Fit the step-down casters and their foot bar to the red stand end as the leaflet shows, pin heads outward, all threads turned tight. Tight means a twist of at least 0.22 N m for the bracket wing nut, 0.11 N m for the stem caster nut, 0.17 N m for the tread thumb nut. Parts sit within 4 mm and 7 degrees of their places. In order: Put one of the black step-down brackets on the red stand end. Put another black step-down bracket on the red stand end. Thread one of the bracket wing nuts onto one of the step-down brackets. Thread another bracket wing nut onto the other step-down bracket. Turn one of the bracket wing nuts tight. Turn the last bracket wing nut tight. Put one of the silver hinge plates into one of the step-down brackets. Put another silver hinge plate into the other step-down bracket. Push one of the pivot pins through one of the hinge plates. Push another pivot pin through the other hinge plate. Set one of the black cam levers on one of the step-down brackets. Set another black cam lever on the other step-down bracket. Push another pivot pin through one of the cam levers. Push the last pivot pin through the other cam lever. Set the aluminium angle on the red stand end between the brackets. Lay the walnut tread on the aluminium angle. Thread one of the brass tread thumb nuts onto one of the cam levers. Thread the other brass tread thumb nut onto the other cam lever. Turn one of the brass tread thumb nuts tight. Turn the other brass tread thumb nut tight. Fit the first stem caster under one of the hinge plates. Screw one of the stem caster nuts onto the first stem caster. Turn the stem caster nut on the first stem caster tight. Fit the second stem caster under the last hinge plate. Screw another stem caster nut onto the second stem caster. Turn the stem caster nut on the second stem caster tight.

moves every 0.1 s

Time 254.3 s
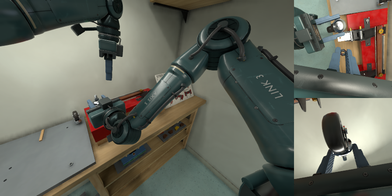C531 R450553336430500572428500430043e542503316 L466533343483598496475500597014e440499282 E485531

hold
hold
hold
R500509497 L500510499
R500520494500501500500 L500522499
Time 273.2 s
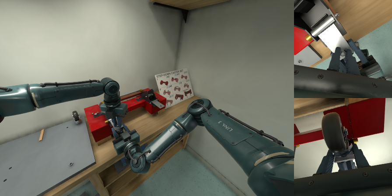C531 R463600343439501579421500439043e554560327 L465594342501600501595499470014e412530288 E485531

L500500500500561500500
L500500499500561500500e499504500
L500500500501561500500
L500500500501561500500
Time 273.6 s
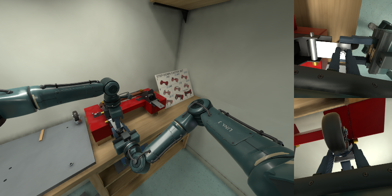C531 R463600343439501580420500439043e554560327 L465594342501600501538500408014e412532288 E485531

L500500500500561500500e499505500
L500500500500561501500
L500500500501561501500
L500500500501561500500e499502500
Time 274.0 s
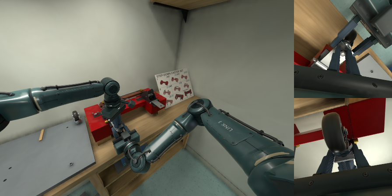C531 R463600343439501580420500439043e554560327 L465594342501600500454501411014e411534288 E485531

L499500500500561500500
L500500501500561500500
L500500501501561500500e499503500
L500500501501561500500
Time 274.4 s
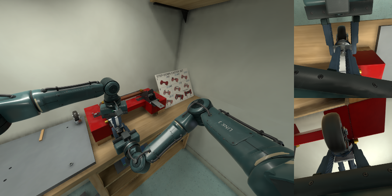C531 R463600343440501580420500440043e554560327 L465594342501600500402501478014e411536288 E485531

L500500500501560500500
L500500500500557500500
L500500500500537500500
hold
